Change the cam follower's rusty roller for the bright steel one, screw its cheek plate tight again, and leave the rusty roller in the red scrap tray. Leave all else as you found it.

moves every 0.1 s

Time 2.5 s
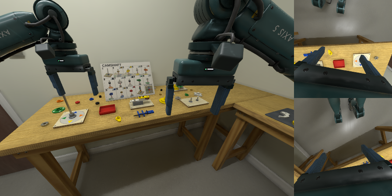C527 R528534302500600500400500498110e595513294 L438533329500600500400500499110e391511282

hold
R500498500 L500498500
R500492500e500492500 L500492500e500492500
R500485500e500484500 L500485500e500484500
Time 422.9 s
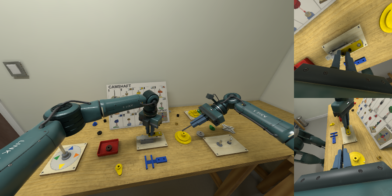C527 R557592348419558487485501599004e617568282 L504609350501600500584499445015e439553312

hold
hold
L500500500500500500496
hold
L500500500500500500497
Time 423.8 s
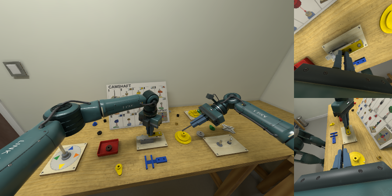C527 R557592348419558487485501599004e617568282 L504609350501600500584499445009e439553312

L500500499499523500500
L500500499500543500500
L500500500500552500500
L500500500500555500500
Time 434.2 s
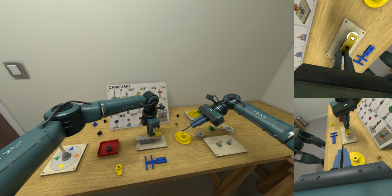C527 R557593348419558487485501599004e617568282 L504610350500600499533499406009e439553312

L500501499500555500500
L500501499500555500500
L500501499500555500500
L501501499500543500500
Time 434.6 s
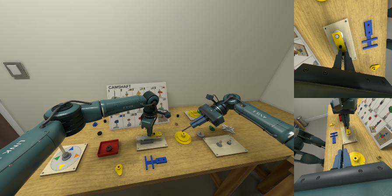C527 R557593348419558487485501599004e617568282 L504611350500600500453500412009e439553312

L501501499500521500500
L501501499499505500506
hold
hold
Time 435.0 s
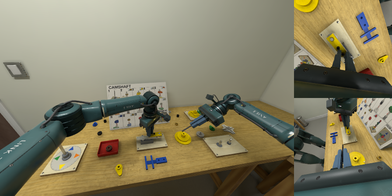C527 R557593348419558487485501599004e617568282 L504611350500600499437499422015e440553312

hold
L499499500500487500500
L499499500500465500500
L500499500500451500500
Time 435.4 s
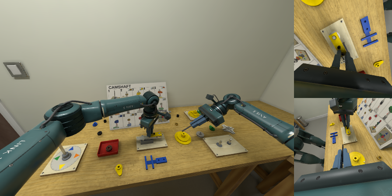C527 R557593348419558487485501599004e617568282 L504611350500600499458499409015e439553312

L500499500500446500500
L500499500500445500500
L499500501500446501500
L500500501500445501500
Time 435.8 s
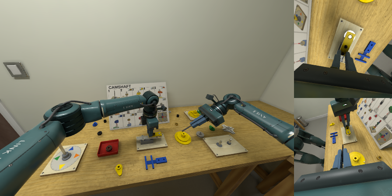C527 R557593348419558487485501599004e617568282 L504610350500600499539499408015e439553312

L500500500500446500500
L500501499500457500500
L500501500500479500500
L501501500
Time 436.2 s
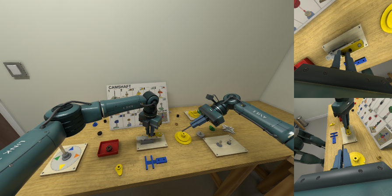C527 R557593348419558487485501599004e617568282 L504611350501600499584499445015e439553312

hold
hold
L500500500500501500496
hold
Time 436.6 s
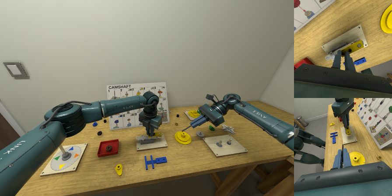C527 R557593348419558487485501599004e617568282 L504611350501600499584499445011e439553312

L500500500500500500497
L500500500500500500497
hold
hold
L500500500500500500497
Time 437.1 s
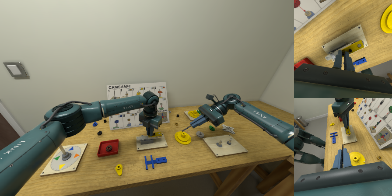C527 R557593348419558487485501599004e617568282 L504611350501600499584499445009e439553312

hold
hold
L500499500500523500500
L500499500500546500500
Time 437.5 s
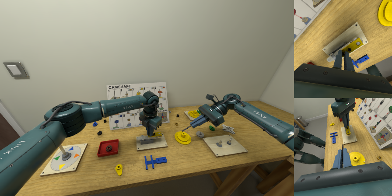C527 R557593348419558487485501599004e617568282 L504611350500600499568499426008e439553312

L500499500500554500500
L500499500500554499500
L500499500500555499500
L500499500500555500500
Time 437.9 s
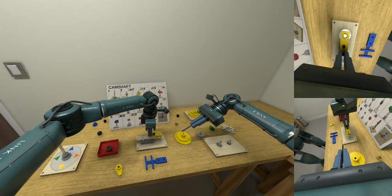C527 R557593348419558487485501599004e617568282 L504611350500600499492499400008e439553312

L500499500500554500500
L500499500500551500500
L500499500500532500500
L500499500500511500507
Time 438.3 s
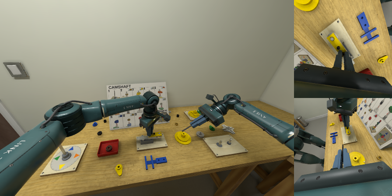C527 R557593348419558487485501599004e617568282 L504611350500600499437499422008e439553312

hold
hold
hold
L500501500500496500500
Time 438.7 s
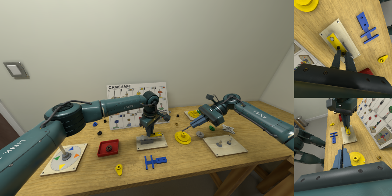C527 R557593348419558487485501599004e617568282 L504610350500600499438499422015e439552312

L500501499500477500500
L500500499500456500500
L500500500500447500500
L499500500500446500500
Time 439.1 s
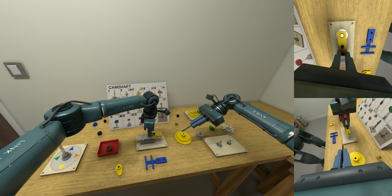C527 R557593348419558487485501599004e617568282 L504611350500600499499499400015e439553312

L499500500500445500500
L500500500500446500500
L501500500500445500500
L501500499500449500500
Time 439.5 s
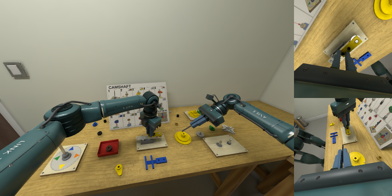C527 R557593348419558487485501599004e617568282 L504611350501600500572499431015e439553312

L500500499500469500500
L500500500500489500500
hold
L500500500
